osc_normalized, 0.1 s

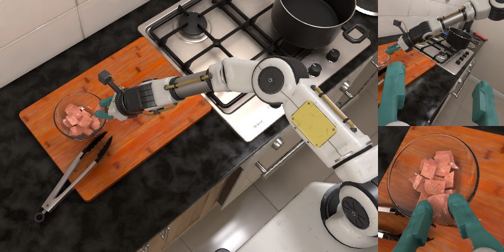R 650 4 119, 57 40 -72, 57 -82 0, 16. L 309 279 349, 46 -89 -7, -88 -46 9, 72. Camera 152 255 1138, 28 -35 -89, -65 -75 9

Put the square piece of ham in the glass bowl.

[0.037, 0.056, -0.038, 0.006, -0.014, -0.062, 0.56, -0.001, 0.001, 0.000, 0.000, 0.000, 0.001, -1.00]
